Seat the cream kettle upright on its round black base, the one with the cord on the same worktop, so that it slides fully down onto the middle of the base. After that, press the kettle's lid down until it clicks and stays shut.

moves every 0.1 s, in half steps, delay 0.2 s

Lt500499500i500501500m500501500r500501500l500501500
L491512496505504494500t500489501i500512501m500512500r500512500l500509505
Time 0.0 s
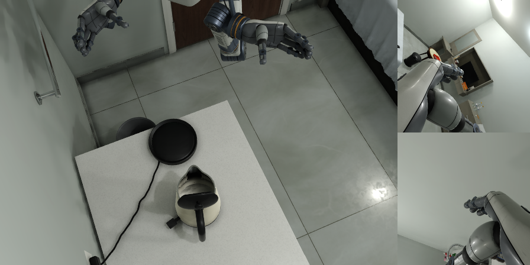C566 R440697407545483412412507454096t515488623i521606624m504606625r487607622l472604602e417764480 L550698392530483406405497470096t515512623i521394624m504394625r487393622l472396602e525770448

L477530490515510484500t500491501i500508501r500512500l500508504
L462552484523518472500t500493501i500506500m500505500r500505500
L448570476532524461500m500499500r500503500l501503501
L440582470538530456500t500492501i500504501m500501500e558524569
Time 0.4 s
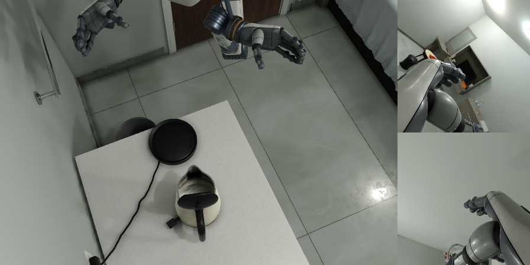C566 R440697407545483412412507454096t515488623i521606624m504606625r487607622l472604602e417764480 L548701391526487404404504474085t515504624i521404625m504403625r487403622l472402606e526772451

L436584469539530455500t500499500i500501500m500501500e564510558
L436586469541530453500t500492501i500506501m500503500l499497499
L436586469542530451500t500502500i500499500m500501500
L434584468542532451500t500494500i500502500m500503500
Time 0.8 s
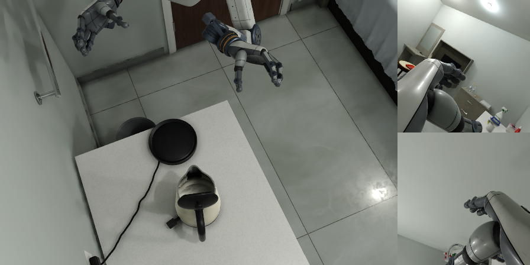C566 R440697407545483412412507454096t515488623i521606624m504606625r487607622l472604602e417764480 L534718384505508400408538498078t515498625i521406626m504404625r488406622l473409608e537778465

L433584467542532454500t500504499i500498499m500501500e544478495
L434584465542530454500t500496500i500502500m500502500e537474481
L434584465541530453500t500504499i500498500m500500499e526474469
L431584465541532453500i500499500m500499500e513476460
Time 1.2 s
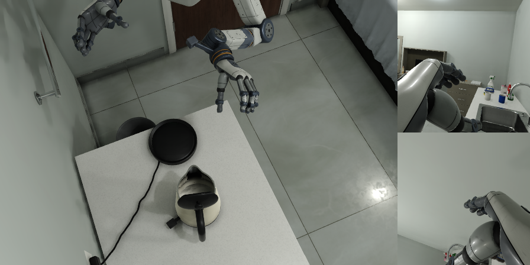C566 R440697407544483412412507454096t515488623i521606624m504606625r487607622l472604602e417764480 L517740377490543410434565538074t515497625i521408625m504407625r488406622l472405607e547775469

L431584465541530453500m500499500e500476450
L432584464541530453500t500502500
L435584463539530455500
L447582457532524464500
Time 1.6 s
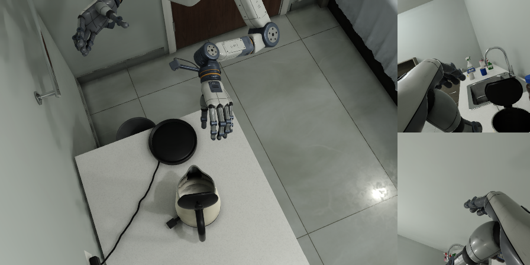C566 R440697407544483412412507454096t515488623i521606624m504606625r487607622l472604602e417764480 L502760369493571430471566569078t515499624i521407626m504406625r488406622l472405607e550770460

L466580452520514477500
L485568454510508490500
L495552461
L499528474
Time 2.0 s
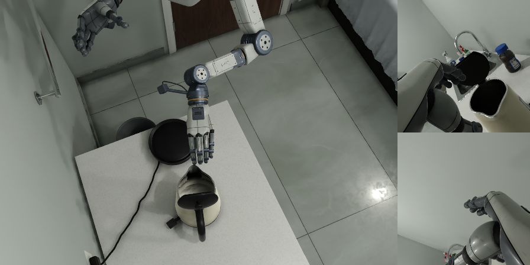C566 R440697407544483412411507454096t515488623i521606624m504606625r487607622l472604602e417764480 L493776362502584445496555584078t515500624i521407625m504406625r488406622l472405607e543767451

L498510489
L500500497
hold
hold
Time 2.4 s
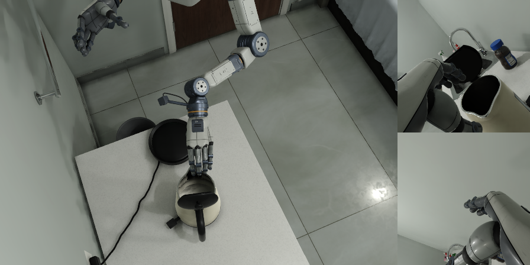C566 R440697407544483412412507454096t515488623i521606624m504606625r487607622l472604602e417764480 L492784356501585447498553585078t515500624i521407625m504406625r488406622l472405607e540768450

hold
L490518493
L481536486498500499500
L484554488e477508500
L492562494e484510505
L498560499e486512509
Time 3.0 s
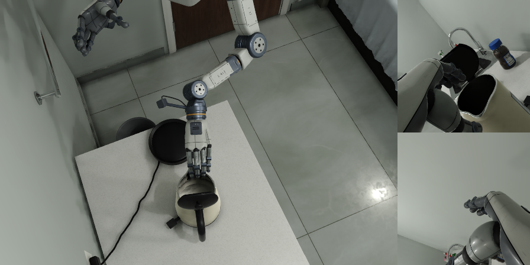C566 R440697407544483412412507454096t515488623i521606624m504606625r487607622l472604602e417764480 L491787355501585447498553585078t515500624i521407625m504406625r488406622l472405607e538769450

L500554500e487512510
L500546500e488510509
L502538501e491508506
L502522501
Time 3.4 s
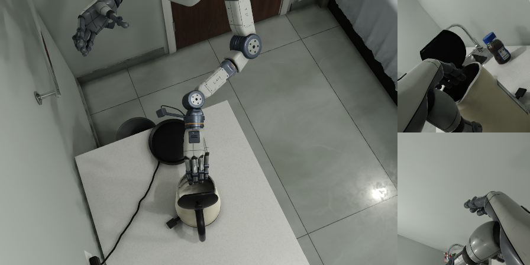C566 R440697407544483412412507454096t515488623i521606624m504606625r487607622l472604602e417764480 L489800353502584446498554584078t515500624i521407625m504406625r488406622l472405607e534771451

hold
L500500500
hold
Lt500492500i500508500m500507500r500507500l500503501
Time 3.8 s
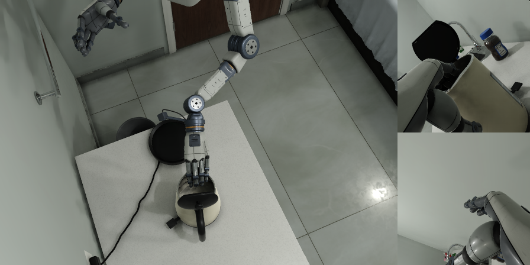C566 R440697407544483412412507454096t515488623i521606624m504606625r487607622l472604602e417764480 L489806354502584446498554584078t515500624i521407625m504406625r488406622l472405607e533772452

Lt500476500i500515501m500512501r499515500
Lt498475501i503507502m498507503r497512501
Lt501468496i502515499m500515497r498510502l500499500
Lt503468492i502515498m500515497r500509501l501503501
Lt505469489i500515498m501515496r501510500l501502501
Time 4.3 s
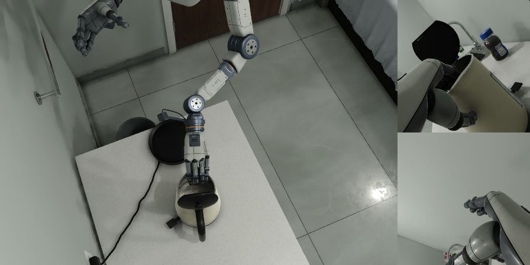C566 R440697407545483412412507454096t515488623i521606624m504606625r487607622l472604602e417764480 L489806354502584446498554584046t514477625i523418627m503416627r486419622l472408608e533772452

Lt505474489i499515496m501514495r501511499l501501500
Lt505472486i499515496m501513494r501510499
Lt504472486i499514497m501513494r501510499l500502501
L498502499497500500500t503471485m500512493r501510499l499502501
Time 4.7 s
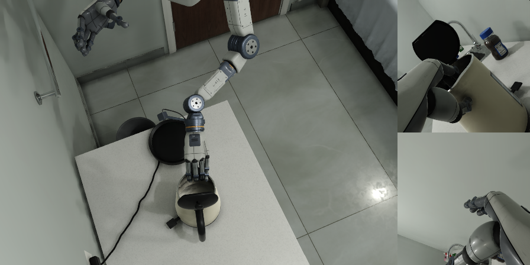C566 R440697407545483412412507454096t515488623i521606624m504606625r487607622l472604602e417764480 L489806354502585447498553585010t517458622i523429625m504436621r487431623l473408608e533772452

Lt502471484m500512493r500510499l498502501
Lr500510498
Lr500510498l499501500
L501500498
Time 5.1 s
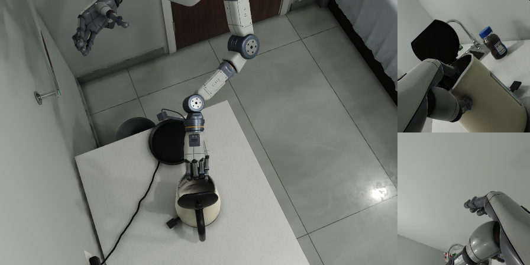C566 R440697407545483412412507454096t515488623i521606624m504606625r487607622l472604602e417764480 L489805354502586448498552586007t517458622i523432624m504440619r487437623l472409609e533771451

L501488498
L500472500
L497454500t504470483l501495498
L496440502t503470483r500505499l502494498
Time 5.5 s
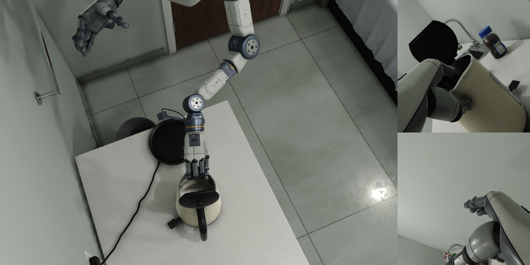C566 R440697406544483412412507454096t515488623i521606624m504606625r487607622l472604602e417764480 L489805354502586449498551586006t517458623i523434624m504442619r487441623l472411609e534771451

L496440509t502470483r500504499l503494498
L496452512t501470483i500507498l501498499
L497472508t500471484l500501500
L499486502t499471484
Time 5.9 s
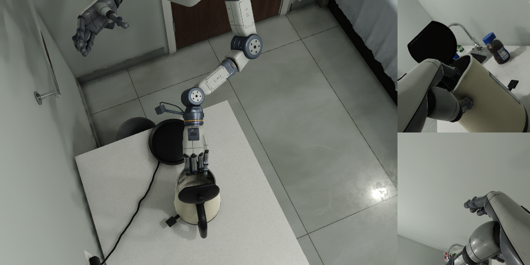C566 R440697406545483412412507454096t515488623i521606624m504606625r487607622l472604602e417764480 L488795355501586448497552586005t518458623i523435624m504442619r487441623l473407608e535770451

hold
L499492502491500498500
hold
hold
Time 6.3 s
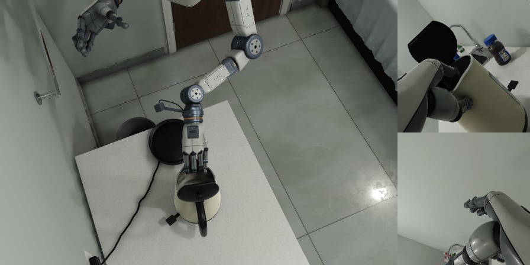C566 R440697406545483412412507454096t515488623i521606624m504606625r487607622l472604602e417764480 L488793355501586448497552585005t517458623i523435624m504442619r487441623l473411609e536770451

L500494503493500500500
hold
L500492513494506498500
L499492532494518498500
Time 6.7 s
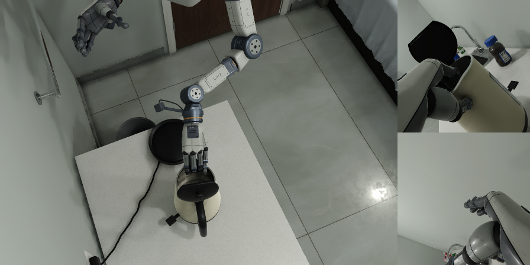C566 R440697406545483412412507454096t515488623i521606624m504606625r487607622l472604602e417764480 L488793355501585447497553585005t517458623i523435624m504442619r487441623l473411609e536770451

L495492549494528498500
L493492560496534499500
L493490562497536498500e571472519
L493492562497536498500e571464516
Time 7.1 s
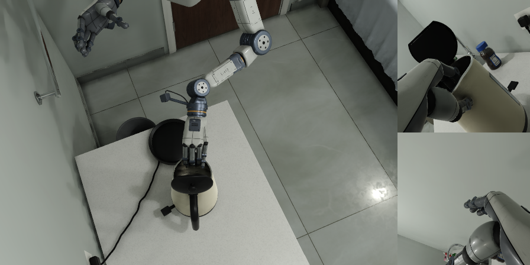C566 R440697406545483412412507454096t515488623i521606624m504606625r487607622l472604602e417764480 L487793363494585447510553584005t517458623i523435624m504442619r487441623l473411609e543770454

L493492562497536500500e562464517
L493492562497536500500e557462518
L493490562497536500500e552458514
L494488561497536500500e548456513
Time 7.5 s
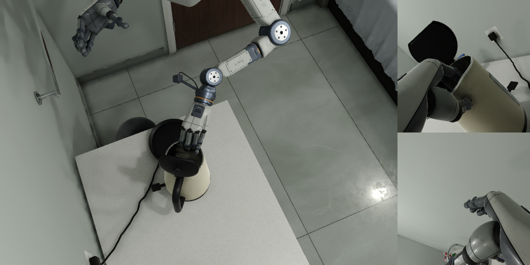C566 R440697406545483412412507454096t515488623i521606624m504606625r487607622l472604602e417764480 L485793376481585451533552579005t517458623i523435624m504442619r487441623l473411609e558763458

L494490561497536500500e542456511
L493490560497538500500e537454508
L493490560496538502500e529456505
L492490557496536502500e526454502
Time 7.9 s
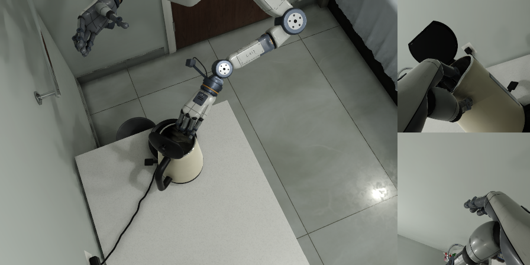C566 R440697406545483412412507454096t515488623i521606624m504606625r487607622l472604602e417764480 L483792390470586459554551567005t517458623i523435624m504442619r487441623l472411609e569752459

L492494557499534502500e517462500
L491498556499532502500e512472501
L492506547498524503500e505492506
L493516532e501516516
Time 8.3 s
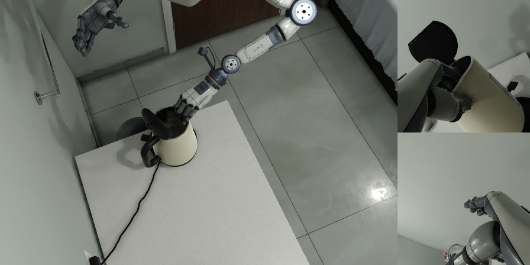C566 R440697406545483412412507454096t515488623i521606624m504606625r487607622l472604602e417764480 L482792403461587469570549551005t517458623i523435624m504442619r487441623l472411609e574741459

L494516518e496530519
L495506506e495524514
Le497514508
L497494500
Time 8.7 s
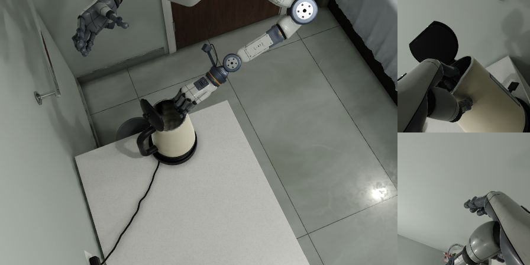C566 R440697406545483412412507454096t515488623i521606624m504606625r487607622l472604602e417764480 L481796410459587473574549546005t517458623i523435624m504442619r487441623l472411609e575741461

L497494500496502505500
hold
L497494498497500508500
L498494499
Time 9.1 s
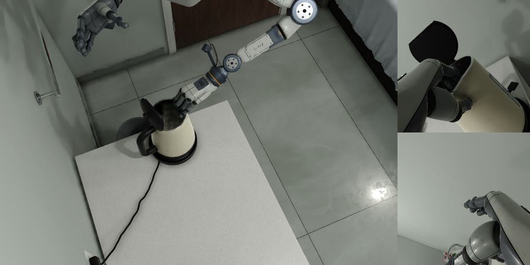C566 R440697406544483412412507454096t515488623i521606624m504606625r487607622l472604602e417764480 L481796410459587473574549546005t517458623i523435624m504442619r487441623l472411609e575742461

hold
hold
L493504500
L491512498
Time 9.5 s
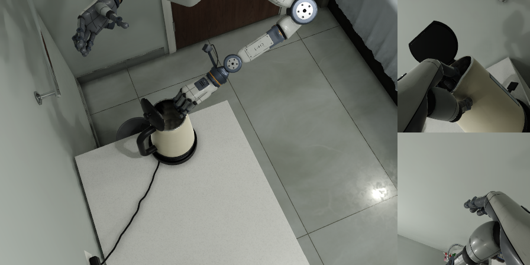C566 R440697406545483412412507454096t515488623i521606624m504606625r487607622l472604602e417764480 L481796410458586473573550546005t517458623i523435624m504442619r487441623l472411609e576742461

L493514500
L496510499
L498510499
L500510500498502506500
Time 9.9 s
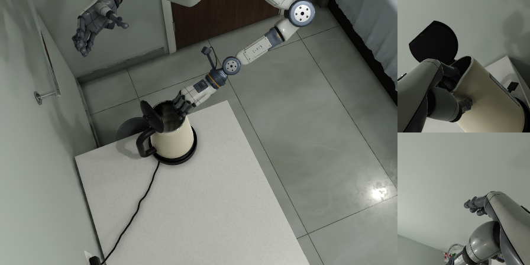C566 R440697406544483412412507454096t515488623i521606624m504606625r487607622l472604602e417764480 L480799410458587473573550546005t517458623i523435624m504442619r487441623l472411609e574745462

hold
hold
hold
L497508498500500500500t502478490i500505499m500507496r500503499l500498500
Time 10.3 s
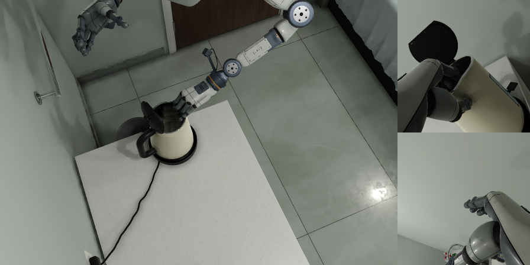C566 R440697407545483412412507454096t515488623i521606624m504606625r487607622l472604602e417764480 L480801410457586474573551546005t517458622i523434624m504442619r487441623l472410609e574746462

Lt501492497i500502500m500503499r500501500l500499500
Lt500502500i500499500m500499500r500499500
L497500498t500504500i500498500m500497500r500497500l501498499
L498478499t499506500i500496500m500495500r500496499l501497499
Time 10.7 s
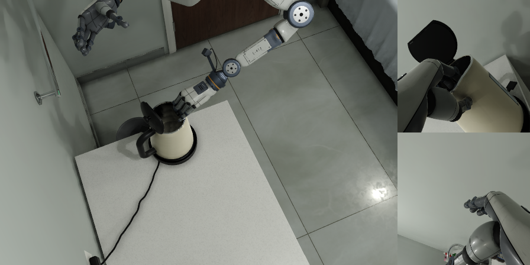C566 R440697407544483412412507454096t515488623i521606624m504606625r487607622l472604602e417764480 L480801409458587474574550546006t517458623i523433624m504441619r487440623l472409609e574745461

L498452499499498502500t499527501i500481501m500482504r499479499l500490496
L500432497t499539502i499470502m500468506r499470499l500492496
L500422497t499532501i499477501m500474504l501494497
L501430498i498492499m500486501r501487499
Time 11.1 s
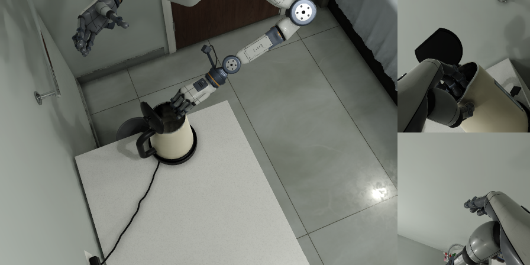C566 R440697407544483412412507454096t515488623i521606624m504606625r487607622l472604602e417764480 L479794409457586473573551546035t516475624i523420625m504428622r486427623l472403606e575743460

L502446501i499503499m500496500r501494499
L502470501i499503500r501497500l500497498
L500490500
Ll500501500
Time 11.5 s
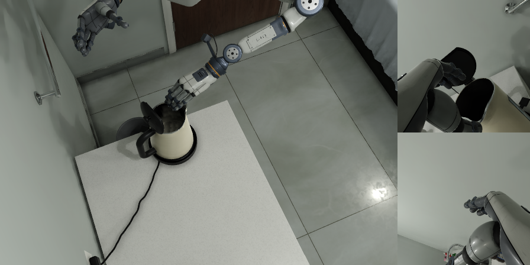C566 R440697407545483412412507454096t515488623i521606624m504606625r487607622l472604602e417764480 L480780410457586473573551546077t515499624i521407625m504407625r487407621l472399604e577731458

Ll499502501
L500496497t500493500i500505499m500506500r500506500l499506503
L493476492500496500500t500487500i500510499m500512500r500512500l500512503
L487452488501490498500t500487500i500511500m500512500r500511500l500512502
